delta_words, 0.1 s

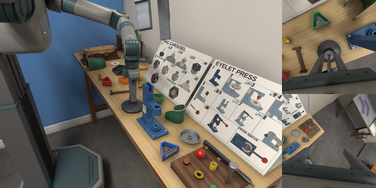R 33 83 395, 10 91 -41, -38 -34 -86, 128. L -39 509 817, 0 100 0, 24 0 -97, 41. Base. Camera 574, 0 52 86, 100 -1 0

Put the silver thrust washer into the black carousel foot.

R right 0 tipaway 0 L left 1 down 12 tipaway 0 close 6 B500500500
